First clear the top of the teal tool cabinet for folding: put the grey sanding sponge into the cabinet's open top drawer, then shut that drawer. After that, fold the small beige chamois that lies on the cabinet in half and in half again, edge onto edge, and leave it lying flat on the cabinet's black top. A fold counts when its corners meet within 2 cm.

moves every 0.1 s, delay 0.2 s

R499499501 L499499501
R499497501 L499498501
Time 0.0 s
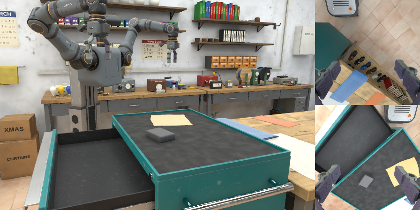C512 R444506495500600500541500591106e371464529 L528514676500600500541500591106e460446719

R499493501e501493500 L499494501e501494499
R499487501e501487500 L499488501e501488499
R499480501e500480499 L499480501e501480500
R499474501e501474500 L499474501e501475499
R499468501e502469502 L499468501e499471498
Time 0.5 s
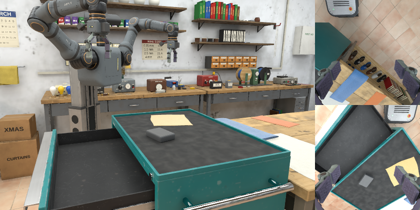C512 R444505495500600500541500591106e371462529 L528513676500600500541500591106e460444719

R499465501e503467503 L499466501e499470497
R499467501e502468503 L499467501e499471497
R499470502e502470501 L499470502e500472498
R499472502e501472500 L499472502e501473499
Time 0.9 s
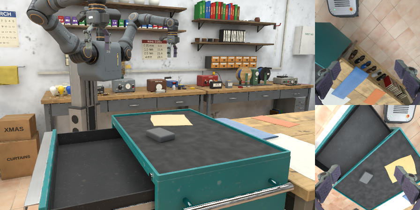C512 R444495495500600500541500591106e371453530 L528503676500600500541500591106e459436719

R499473501e500473499 L499473501e501473500
R499472501e501473499 L499473501e501472499
R499472501e501472500 L499472501e501472499
R499471501e501471500 L499472501e501472499
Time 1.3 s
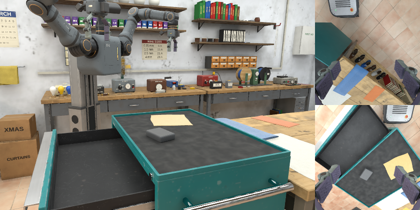C512 R444486495500600500541500591106e372443530 L528494676500600500541500591106e459427719

R499471501e501471500 L499472501e501472499
R499472501e501472500 L499472501e501472499
R499472501e501472500 L499472501e501472499
R499472501e501472500 L499471501e501472499
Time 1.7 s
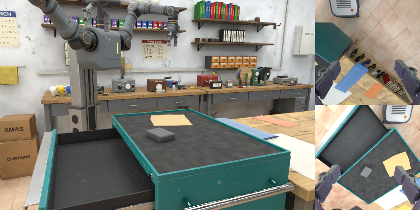C512 R444476495500600500541500591106e372434530 L528485676500600500541500591106e459417718

R499472501e501472500 L499472501e501472499
R499471502e501472500 L499472501e501472499
R499472502e501472500 L499473502e501473500
R499475502e500474499 L499475502e502474501
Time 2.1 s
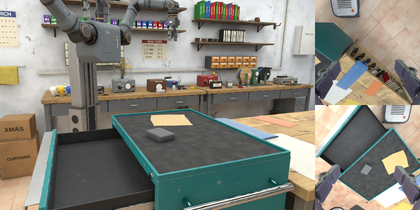C512 R444467495500600500541500591106e372425530 L528475676500600500541500591106e459408718

R499480501e499479496 L499480502e503476502
R499487501 L499487501
hold
hold
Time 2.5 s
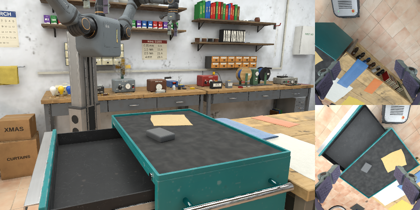C512 R444459495500600500541500591106e371417529 L528467676500600500541500591106e460400719

hold
hold
hold
hold
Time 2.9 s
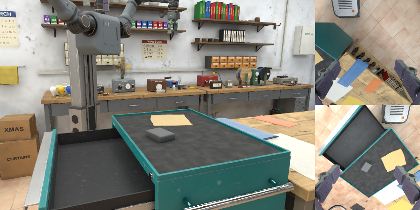C512 R444458495500600500541500591106e371415529 L528466676500600500541500591106e460398719

R498500500
R499502496499501499500
R499507490498502498500
R500512482497503496500
R500518475496504495500
R501524469495505494500
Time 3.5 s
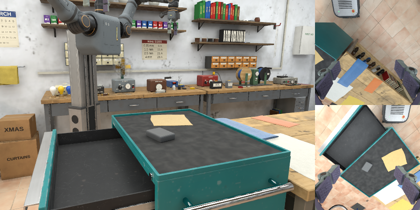C512 R444459494501600499542500591106e371416528 L528466676500600500541500591106e460398719

R503531464494506494500
R505537460494507493500
R508543457493508492500
R510549456493509491500
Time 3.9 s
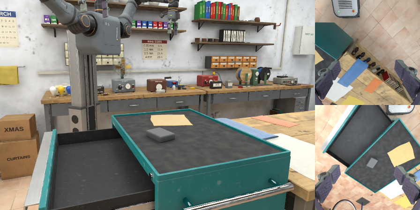C512 R445466484507600495546502589106e369426522 L528466676500600500541500591106e460398719

R514555456492510491500
R517561459492511491500e508570485
R521566463491512491500e513576488
R525569469492512490500
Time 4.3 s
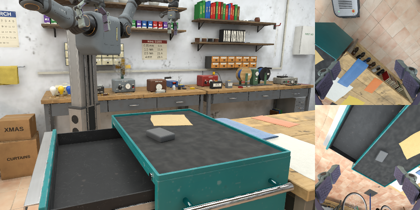C512 R448482469515598487555502584106e370444515 L528466676500600500541500591106e460398719

R530572475492512491500
R534572483492511491500
R538572491492511492500
R540569499492510493500
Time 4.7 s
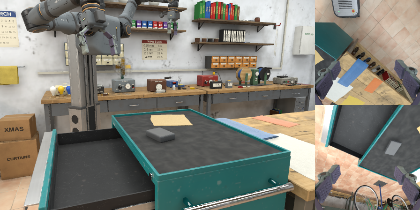C512 R456504457523595477566502575106e375469513 L528466676500600500541500591106e460397719

R542565508493510493500
R544560515494509494500
R545555521494508494500
R545548526494506495500
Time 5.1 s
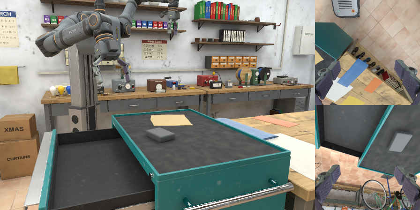C512 R469528455527590467574502567106e386493517 L528466676500600500541500591106e460397719

R543541529495505495500
R540534531495504495500
R536527530496503496500
R532521528496503497500
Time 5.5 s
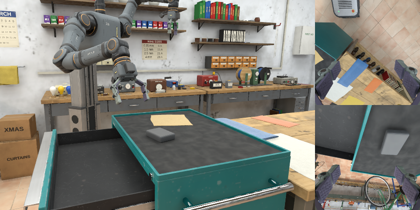C512 R483545462530587460579501561106e398510528 L528466676500600500541500591106e460397719

R527516525497502497500
R521511521
R514508515
R508503509499500499500
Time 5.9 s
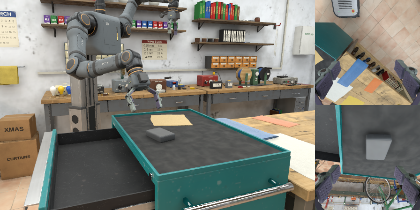C512 R495554472531584455582501558106e408518538 L528466676500600500541500591106e460397719

hold
R500499502
hold
hold
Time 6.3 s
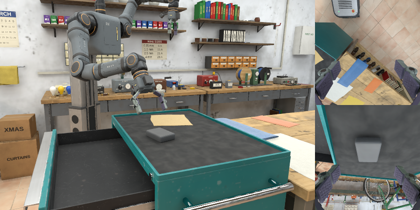C512 R499556475532583454582500557106e410520542 L528466676500600500541500591106e460397719

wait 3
R498498500
hold
R498498501
hold
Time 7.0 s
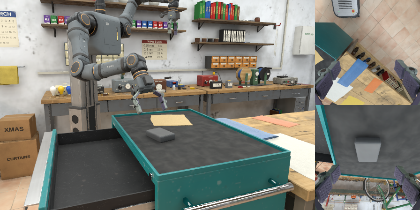C512 R499556476532583454582500558106e410520542 L528466676500600500541500591106e460397719

hold
hold
R502507496500500500495
R505516490500500500487
R509526485
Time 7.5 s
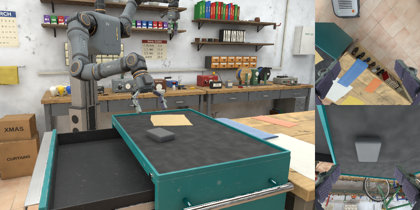C512 R499556476532583454582500557106e410520542 L528466676500600500541500591106e460397719

R512531482500500500484
R511533484
R508530488
R505526493
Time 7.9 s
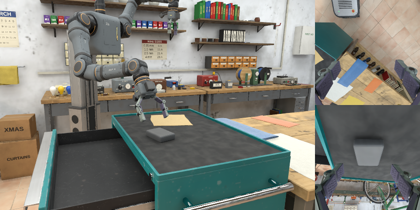C512 R501563472532583454582500557090e415519542 L528466676500600500541500591106e460397719

R503520495
R501513497
R500505499499500499497
hold
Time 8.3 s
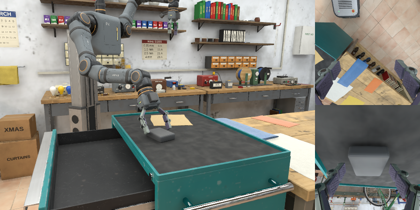C512 R504573468532583454582500557090e420517543 L528466676500600500541500591106e460398719

R499499501500500500500
R499499501
hold
hold
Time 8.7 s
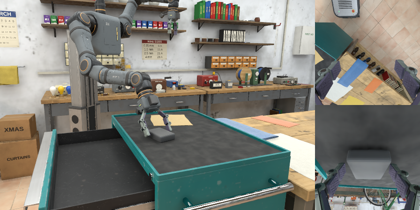C512 R504574467533582454582500557090e421517543 L528466676500600500541500591106e460398719

R499499501500500500470
hold
hold
hold
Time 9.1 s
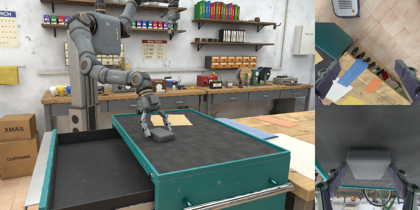C512 R504574467532583454582500557082e421517543 L528466676500600500541500591106e460398719

hold
R498500500
hold
hold
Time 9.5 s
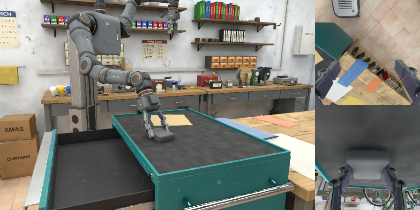C512 R504574468532583454582500557058e421517543 L528466676500600500541500591106e460397719

R499488500
R497475500
R490460496500503500500
R479454491500505500500
R462464483500510500500
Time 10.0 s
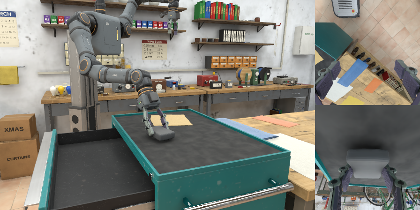C512 R504570468532583454582500557058e421517542 L528466676500600500541500591106e460397719

R447479478500513500500
R437492473500516500500
R433498471500516500500
R432500471500517500500
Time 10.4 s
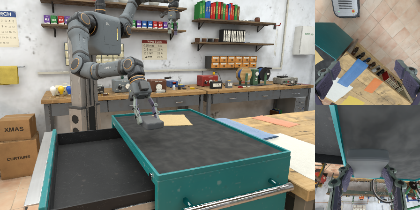C512 R492560462527583451588500548058e412516538 L528466676500600500541500591106e460398719

R432500472500517500500
R433500473500517500500
R435504473500516500500
R441517476500515500500
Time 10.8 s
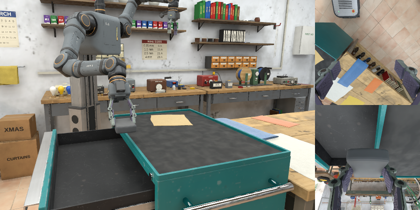C512 R470560452517583446595500530058e396513531 L528466676500600500541500591106e460398719

R449532479500513500500
R465549486
R479560492500505501500
R492567498
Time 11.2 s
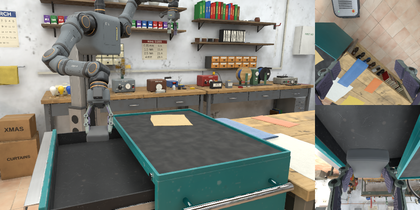C512 R451566444509583444599499514058e385508527 L528466676500600500541500591106e460397719

R498566502
R501558504
R501547504
R501534504
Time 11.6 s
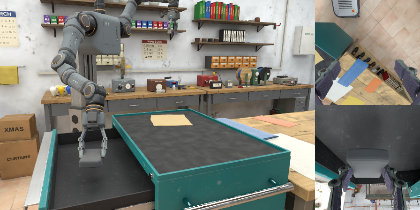C512 R447588442506583445599500511058e392513532 L528466676500600500541500591106e460397719

R501525503
R502514503
R501506502499500500527
hold
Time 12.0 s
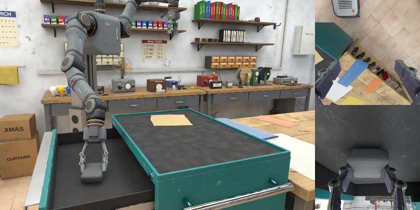C512 R447600442506583444599500511058e402515534 L528466676500600500541500591106e460397719

hold
hold
hold
hold
